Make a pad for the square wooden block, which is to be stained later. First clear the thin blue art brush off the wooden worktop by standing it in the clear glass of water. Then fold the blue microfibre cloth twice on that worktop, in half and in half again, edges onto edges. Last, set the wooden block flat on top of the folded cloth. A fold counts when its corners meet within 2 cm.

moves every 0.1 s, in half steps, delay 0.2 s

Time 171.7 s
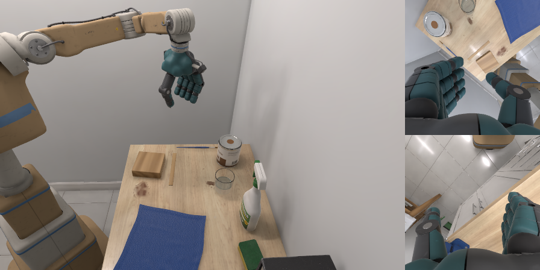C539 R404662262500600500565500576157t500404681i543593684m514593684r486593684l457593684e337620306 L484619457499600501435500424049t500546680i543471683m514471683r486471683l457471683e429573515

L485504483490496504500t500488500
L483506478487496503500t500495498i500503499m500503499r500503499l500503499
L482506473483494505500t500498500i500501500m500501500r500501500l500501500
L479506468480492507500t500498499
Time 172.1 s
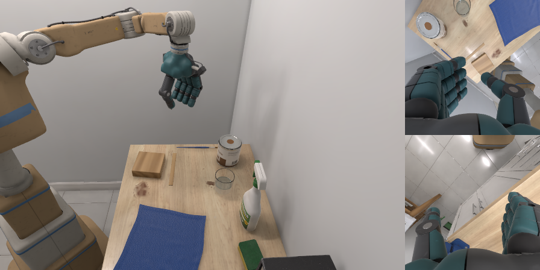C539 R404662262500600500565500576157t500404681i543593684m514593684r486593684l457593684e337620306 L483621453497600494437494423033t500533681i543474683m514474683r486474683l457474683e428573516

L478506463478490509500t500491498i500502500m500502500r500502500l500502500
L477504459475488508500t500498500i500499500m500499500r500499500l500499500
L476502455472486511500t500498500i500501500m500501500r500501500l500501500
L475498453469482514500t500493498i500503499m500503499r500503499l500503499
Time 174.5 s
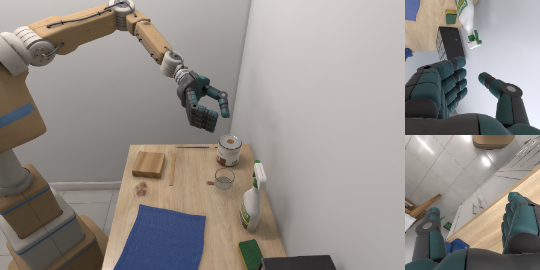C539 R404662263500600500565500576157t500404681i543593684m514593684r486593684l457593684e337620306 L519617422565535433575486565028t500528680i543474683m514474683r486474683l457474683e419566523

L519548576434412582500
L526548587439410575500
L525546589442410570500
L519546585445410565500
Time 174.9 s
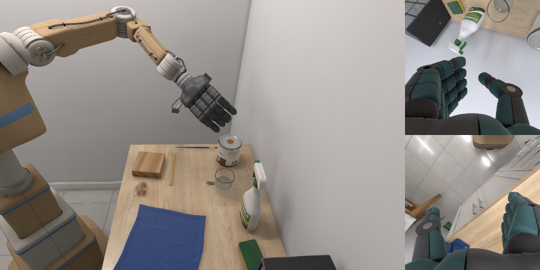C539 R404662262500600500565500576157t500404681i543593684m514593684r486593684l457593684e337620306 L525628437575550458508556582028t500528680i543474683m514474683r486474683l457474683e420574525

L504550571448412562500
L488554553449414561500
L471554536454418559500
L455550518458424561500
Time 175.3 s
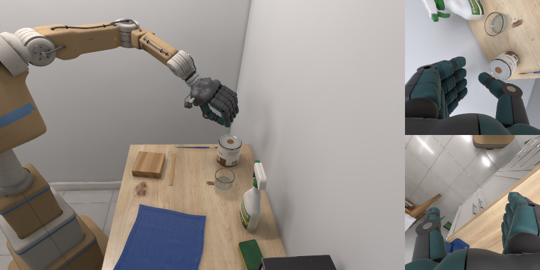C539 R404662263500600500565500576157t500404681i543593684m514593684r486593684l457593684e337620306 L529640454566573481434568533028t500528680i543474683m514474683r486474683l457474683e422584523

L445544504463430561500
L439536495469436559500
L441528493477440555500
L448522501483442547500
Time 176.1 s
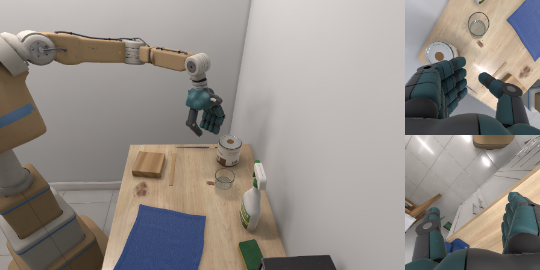C539 R404662262500600500565500576157t500404681i543593684m514593684r486593684l457593684e337621306 L509657459513598484428498431028t500528680i543474683m514474683r486474683l457474683e429600512

L490510552505452517500
L492508552506456513500
L495506552507458508500
L494504551508462506500
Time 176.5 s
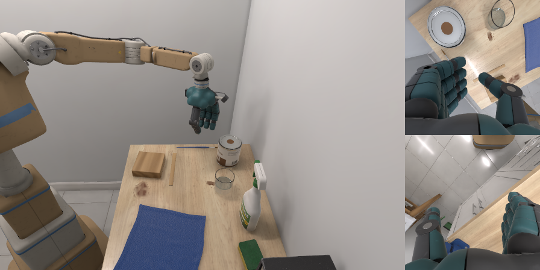C539 R404662263500600500565500576157t500404681i543593684m514593684r486593684l457593684e337621306 L506660467504599487456490411028t500528680i543474683m514474683r486474683l457474683e429600512

L493502546507466505500
L496502541505470503500
L495502537505474503500
L494500529505480503500
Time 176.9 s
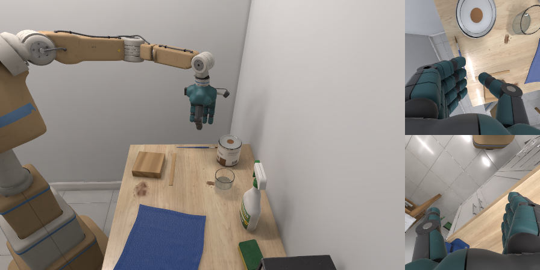C539 R404662263500600500565500576157t500404681i543593684m514593684r486593684l457593684e337620306 L506662479501600493487493401028t500528680i543474683m514474683r486474683l457474683e427598515

L494498524504484502500
L495496518503488500500
L495496512502492499500
L495494507502496499500
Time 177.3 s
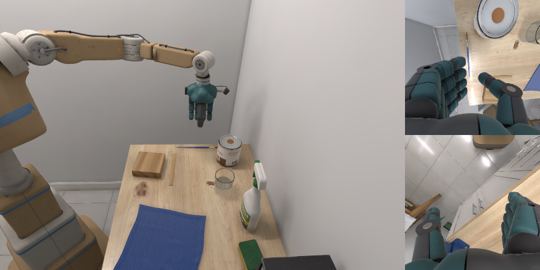C539 R404662262500600500565500576157t500404681i543593684m514593684r486593684l457593684e337620306 L506663485500600496502496400028t500528680i543474683m514474683r486474683l457474683e427597515

hold
L494496500
hold
hold
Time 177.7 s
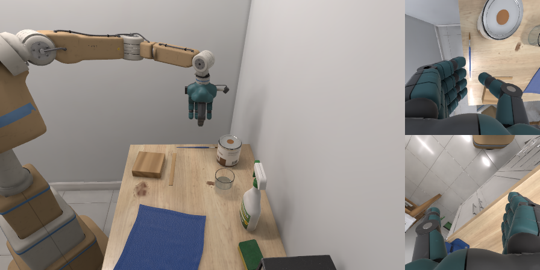C539 R404662262500600500565500576157t500404681i543593684m514593684r486593684l457593684e337620306 L506663486500600497505497400028t500528680i543474683m514474683r486474683l457474683e426596516

hold
hold
L494494500
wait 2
L496494501
hold
L496496501
L498510501
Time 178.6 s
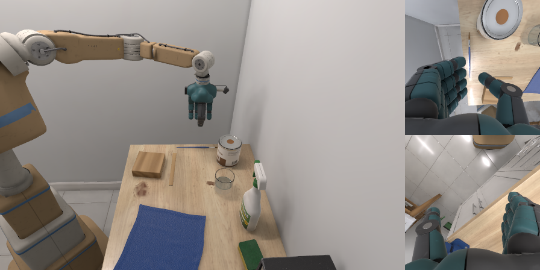C539 R404662262500600500565500576157t500404681i543593684m514593684r486593684l457593684e337620306 L505663485500600497505497400028t500528680i543474683m514474683r486474683l457474683e426597516

L503528503
L510550505500502500500
L515564505
L514578504
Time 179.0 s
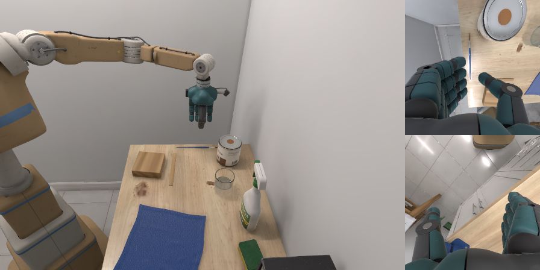C539 R404662262500600500565500576157t500404681i543593684m514593684r486593684l457593684e337620306 L507668486500600496504496400028t500528680i543474683m514474683r486474683l457474683e427600515

L510584505502502499500
L503578503
L497568500
L497550500
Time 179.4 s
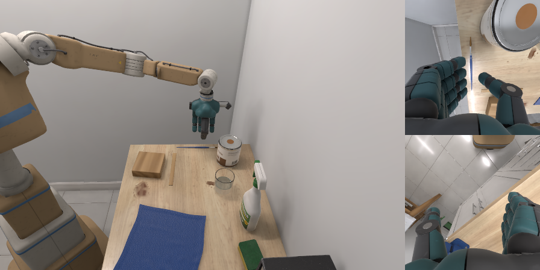C539 R404662263500600500565500576157t500404681i543593684m514593684r486593684l457593684e337620306 L510685487499600496503496400028t500528680i543474683m514474683r486474683l457474683e429611506

L494534500
L494516500500500497500
hold
hold
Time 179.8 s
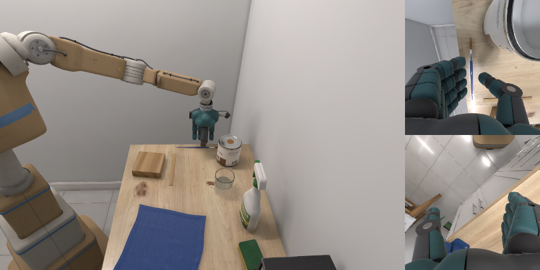C539 R404662262500600500565500576157t500404681i543593684m514593684r486593684l457593684e337621306 L510696487499600496503496400028t500528680i543474683m514474683r486474683l457474683e429618501

hold
L496508501t500499500i500501500m500501500r500501500l500501500
L496520501i500500501m500500501r500500501l500500501
L496524501500498500500t500494499i500502500m500502500r500502500l500502500
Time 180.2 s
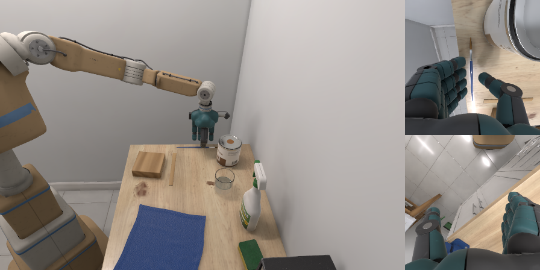C539 R404662262500600500565500576157t500404681i543593684m514593684r486593684l457593684e337620306 L510697487500600497503497400028t500528680i543474683m514474683r486474683l457474683e428618502

L497518500t500499500i500500501m500500501r500500501l500500501
L494508500i500501500m500501500r500501500l500501500
hold
L494496502
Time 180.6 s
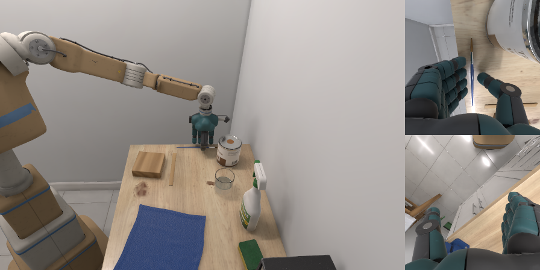C539 R404662262500600500565500576157t500404681i543593684m514593684r486593684l457593684e337620306 L511702487499600496503496400025t500526680i543475684m514475684r486475684l457475684e429621499

hold
hold
hold
hold
L494496500
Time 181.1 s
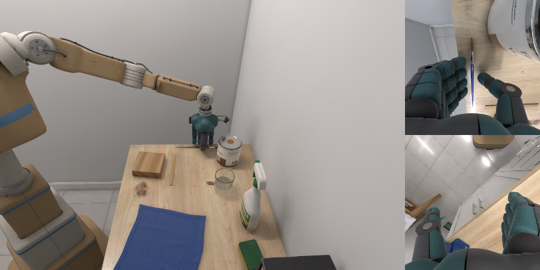C539 R404662262500600500565500576157t500404681i543593684m514593684r486593684l457593684e337620306 L511703488500600496503496400025t500526680i543475684m514475684r486475684l457475684e429621499

L494502500
L494506500
L494506500
L494494500
hold
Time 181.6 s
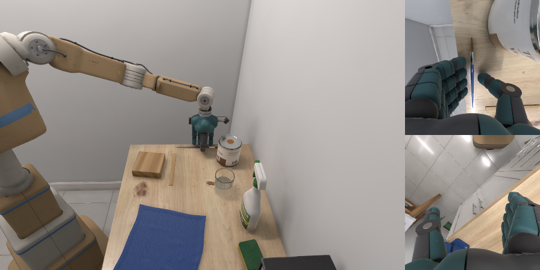C539 R404662262500600500565500576157t500404681i543593684m514593684r486593684l457593684e337620306 L510704488500600497503497400025t500526680i543476683m514476683r486476683l457476683e429621498

hold
L496496501
hold
hold
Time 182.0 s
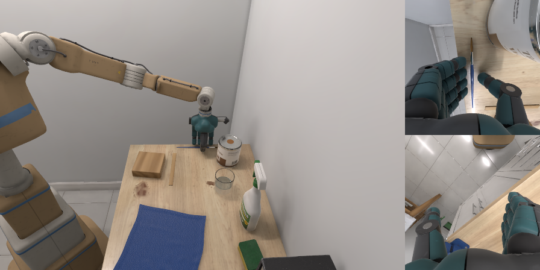C539 R404662263500600500565500576157t500404681i543593684m514593684r486593684l457593684e337620306 L510704487500600497503497400025t500526680i543476683m514476683r486476683l457476683e429621498

Lt500498500i500503500m500503500r500503500l500503500
Lt500496500i500505500m500505500r500505500l500505500
Li500505500m500505500r500505500l500505500
Lt500496500i500505500m500505500r500505500l500505500
Lt500496500i500505500m500505500r500505500l500505500
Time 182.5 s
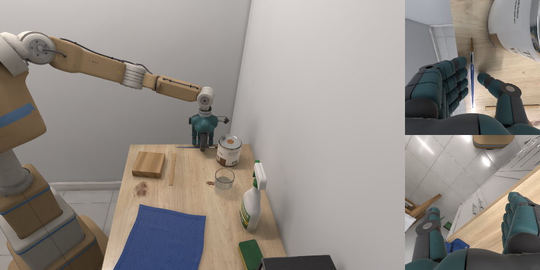C539 R404662262500600500565500576157t500404681i543593684m514593684r486593684l457593684e337620306 L510704488500600497503497400021t500525680i543478683m514478683r486478683l457478683e429621498

Lt500496500i500505500m500505500r500505500l500505500
Lt500496500i500505500m500505500r500505500l500505500
Lt500496500i500505500m500505500r500505500l500505500
Lt500496500i500505500m500505500r500505500l500505500
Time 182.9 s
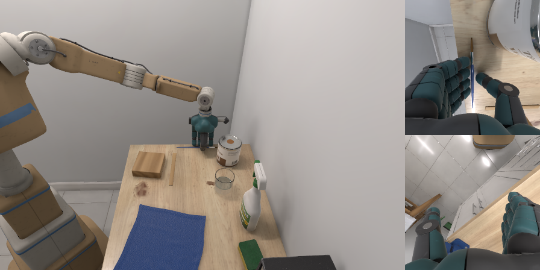C539 R404662262500600500565500576157t500404681i543593684m514593684r486593684l457593684e337620306 L510704488500600497503497400011t500521680i543484683m514484683r486484683l457484683e429621498

Lt500496500i500505500m500505500r500505500l500505500
Lt500496500i500504500m500504500r500504500l500504500
Lt500496500
Lt500496500
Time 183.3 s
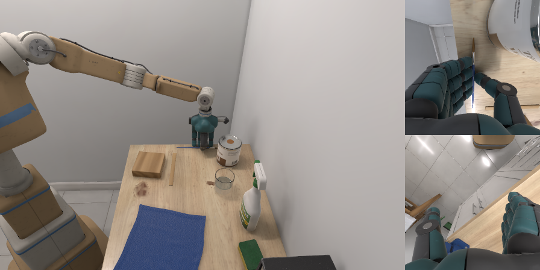C539 R404662262500600500565500576157t500404681i543593684m514593684r486593684l457593684e337620306 L510704487500600496503497400001t500517680i543490683m514490683r486490683l457490683e429621498

Lt500499500
Lt500498499i500502499m500502499r500502499l500502499
hold
Lt500497498i500503499m500503499r500503499l500503499
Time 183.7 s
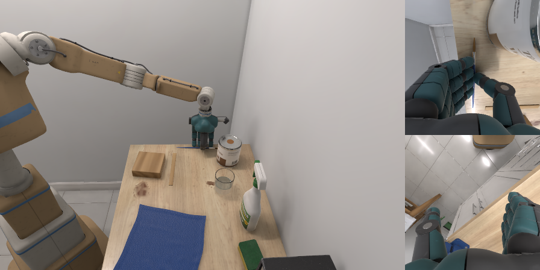C539 R404662262500600500565500576157t500404681i543593684m514593684r486593684l457593684e337620306 L510704487500600496503496400000t500515680i543492684m514492684r486492684l457492684e429621498

L492496499500502500500t500497499
L476496500500510500500
L456498499500516500500m500501500r500501500
L446498499500522497500
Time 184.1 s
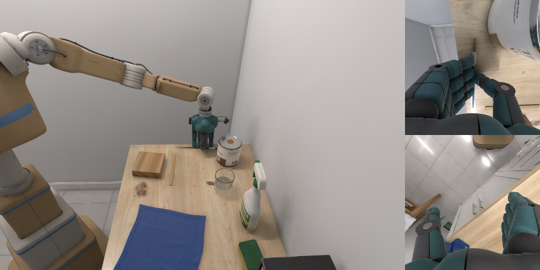C539 R404662262500600500565500576157t500404681i543593684m514593684r486593684l457593684e337620306 L510704487500600496503496400000t500514679i543494683m514494683r486494683l457494683e429621498

L446496499499526498500
L462496499498532501500
L482498497498534501500
L492498497500536500500
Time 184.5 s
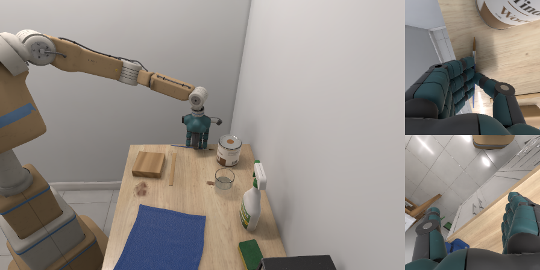C539 R403662263500600500565500576157t500404681i543593684m514593684r486593684l457593684e337620306 L501703487500600497487497401000t500513679i543494683m514494683r486494683l457494683e421621509

L495498497500536500500
L494496500500536500500
L494496500500536500500
L494498500500536500500
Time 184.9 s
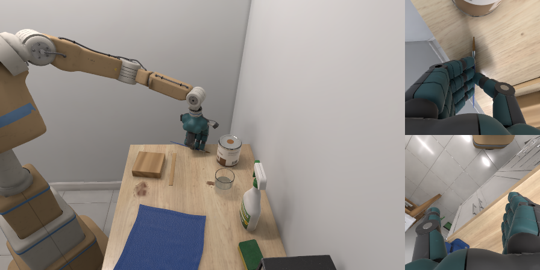C539 R404662262499600500565500576157t500404681i543593684m514593684r486593684l457593684e337620306 L499704486499600497461497408000t500513679i543494683m514494683r486494683l457494683e420621509

L494498500500536500500
L496496498500536500500
L496496498500534500500
L496498498502534499500
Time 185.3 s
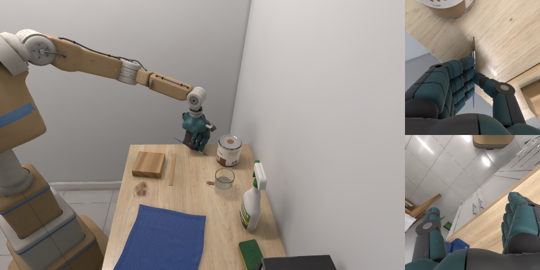C539 R404662263500600500565500576157t500404681i543593684m514593684r486593684l457593684e337620306 L499704486498600497438497422000t500513679i543494683m514494683r486494683l457494683e421622509

L494498500502534499500
L493496498500532500500
L493496498500524500500
L494496500500514500500
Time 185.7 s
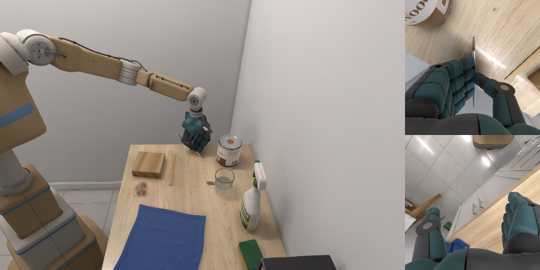C539 R404662262500600500565500576157t500404681i543593684m514593684r486593684l457593684e337620306 L499704486497600499420497440000t500513679i543494683m514494683r486494683l457494683e421622508

hold
Lm500501500
hold
Lt500499500
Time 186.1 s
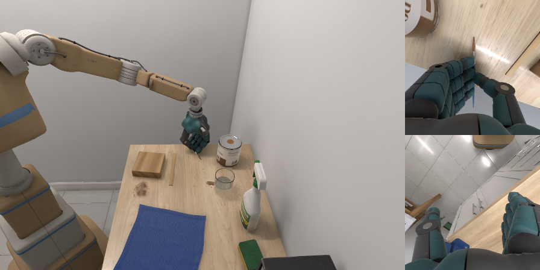C539 R404662262500600500565500576157t500404681i543593684m514593684r486593684l457593684e337620306 L499704486497600499413496451000t500513679i543494683m514494683r486494683l457494683e421622508

Li500501500l500501500
Lt500501500i500499500m500499500r500499500l500499500
Lt500502500i500498500m500498500r500498500l500498500
Lt500503500i500497500m500497500r500497500l500497500
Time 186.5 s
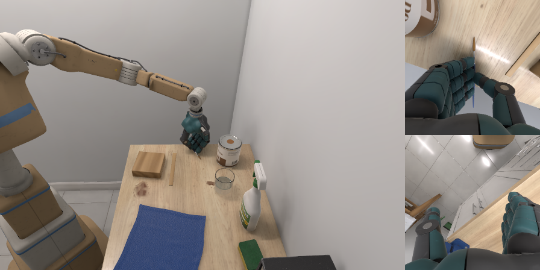C539 R404662262500600500565500576157t500404681i543593684m514593684r486593684l457593684e337620306 L499703486497600499413496451000t500513680i543494683m514494683r486494683l457494683e421622508

Lt500503500i500497500m500497500r500497500l500497500
L497496500t500507500i500491500m500492500r500491500l500491500
Lt500512500i500486500m500486500r500486500l500486500
hold
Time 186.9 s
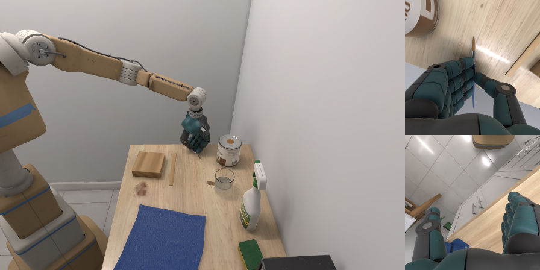C539 R404662263500600500565500576157t500404681i543593684m514593684r486593684l457593684e337620306 L498704486497600499413496451000t500515680i543491683m514491683r486491683l457491683e421622508

Lt500506500i500492500m500492500r500492500
Ll500497500
hold
hold
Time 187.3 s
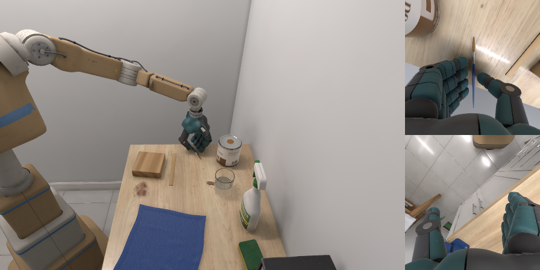C539 R404662262500600500565500576157t500404681i543593684m514593684r486593684l457593684e337620306 L499704486497600499413496451022t500525680i543477683m514477683r486477683l457477683e421622508

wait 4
L497496500
hold
hold
L494494502
L488488513
L481482527
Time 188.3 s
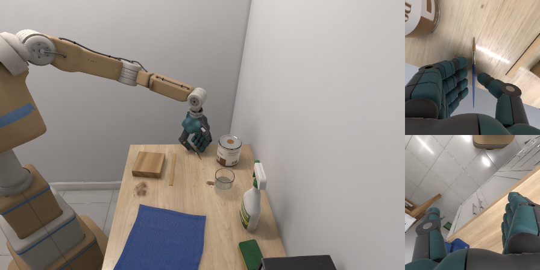C539 R404662262500600500565500576157t500404681i543593684m514593684r486593684l457593684e337620306 L499704486497600499413496451023t500526680i543477683m514477683r486477683l457477683e421622508

L472482544499500498500
L464488556
L459494563499502498500
L459496563
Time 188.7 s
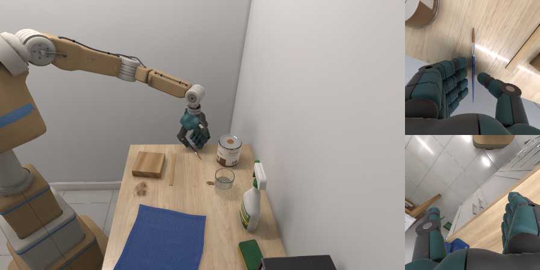C539 R404662262500600500565500576157t500404681i543593684m514593684r486593684l457593684e337620306 L496702491497600499413497451023t500526680i543477683m514477683r486477683l457477683e418618514

L464502556
L470510545
L480520526
L491524508
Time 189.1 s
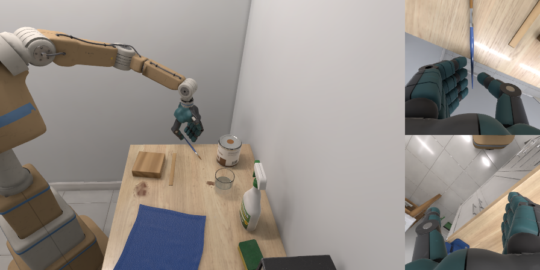C539 R403662263500600500565500576157t500404681i543593684m514593684r486593684l457593684e337620306 L488702502498600498413497452023t500526680i543477683m514477683r486477683l457477683e412610524

L496514498
hold
hold
hold
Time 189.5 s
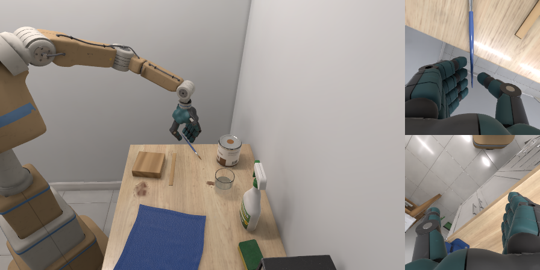C539 R404662262500600500565500576157t500404681i543593684m514593684r486593684l457593684e337620306 L486707507497600498413497452023t500526680i543477683m514477683r486477683l457477683e410612525

Lt500496500i500504500m500504500r500504500l500504500
hold
Li500504500m500504500r500504500l500504500
Lt500496500i500504500m500504500r500504500l500504500
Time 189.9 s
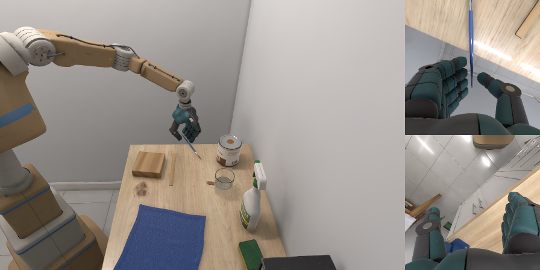C539 R404662263500600500565500576157t500404681i543593684m514593684r486593684l457593684e337620306 L485707507497600498413497452022t500525680i543478683m514478683r486478683l457478683e410612525

Li500504500m500504500r500504500l500504500
Lt500497500i500504500m500504500r500504500l500504500
Lt500496500i500504500m500504500r500504500l500504500
Li500504500m500504500r500504500l500504500
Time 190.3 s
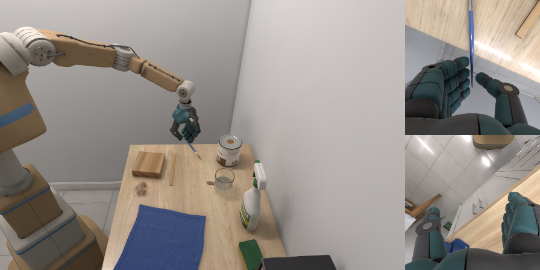C539 R404662263500600500565500576157t500404681i543593684m514593684r486593684l457593684e337620306 L485707507497600498413497452012t500521680i543483683m514483683r486483683l457483683e410612525

Lt500497500i500504500m500504500r500504500l500504500
Lt500497500i500504500m500504500r500504500l500504500
Lt500497500i500504500m500504500r500504500l500504500
Lt500501500i500501500m500501500r500501500l500501500
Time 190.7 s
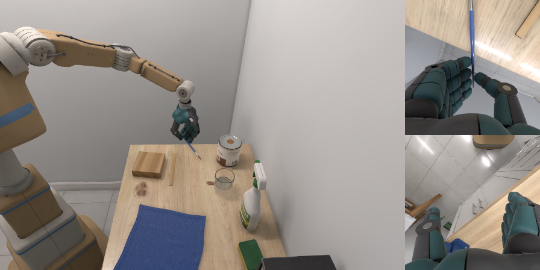C539 R404662263500600500565500576157t500404681i543593684m514593684r486593684l457593684e337620306 L485707507497600498413497452005t500518680i543487683m514487683r486487683l457487683e410612525

Lt500498499
Lt500494498i500501499m500501499l500501499
Lt500492497i500502499m500502499r500502499l500502499
hold
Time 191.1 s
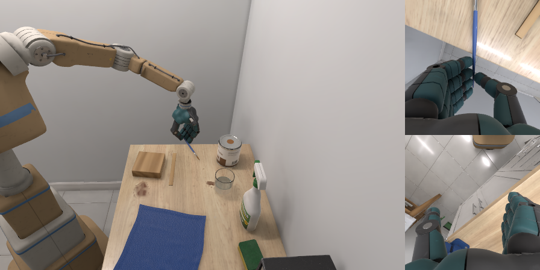C539 R404662263500600500565500576157t500404681i543593684m514593684r486593684l457593684e337620306 L485707507497600498413497452002t500518680i543490683m514490683r486490683l457490683e410612525

Li500503499m500503499r500503499l500503499
hold
hold
L497490500
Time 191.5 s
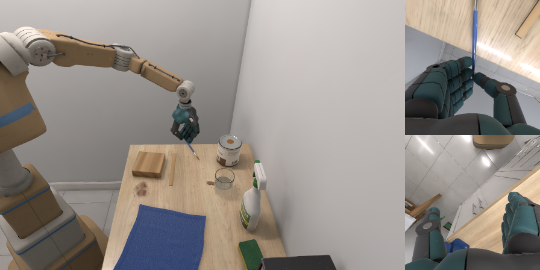C539 R404662263500600500565500576157t500404681i543593684m514593684r486593684l457593684e337620306 L485707507497600498413497452000t500515679i543490683m514490683r486490683l457490683e410612525

L497484500
L496478501
L496474501
L496468501
L496466501
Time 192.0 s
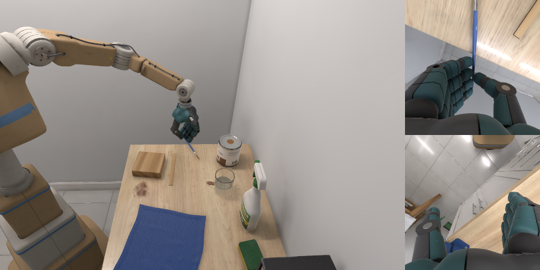C539 R404662262500600500565500576157t500404681i543593684m514593684r486593684l457593684e337620306 L485705507497600498413497452000t500515679i543490683m514490683r486490683l457490683e410610526

L497474503
hold
hold
hold
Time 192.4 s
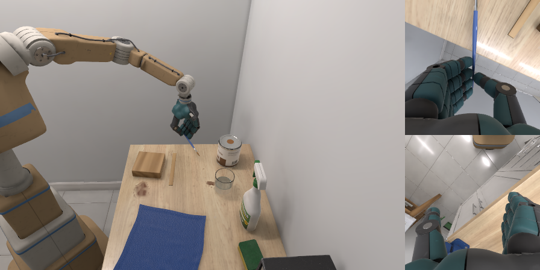C539 R404662262500600500565500576157t500404681i543593684m514593684r486593684l457593684e337620306 L485699507498600498413497452000t500515679i543490683m514490683r486490683l457490683e411605528

L497470503
L500442506500502497500
L504420502500506497500
L509414489500512494500
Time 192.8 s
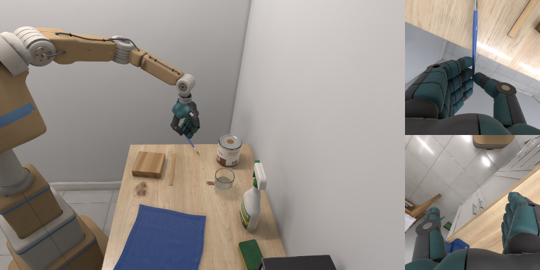C539 R404662263499600500565500576157t500404681i543593684m514593684r486593684l457593684e337620306 L486697507497600498413497452000t500515679i543490683m514490683r486490683l457490683e411603528

L535426470502530485500
L560446453504550475500
L573456444506558471500
L575456442508558469500
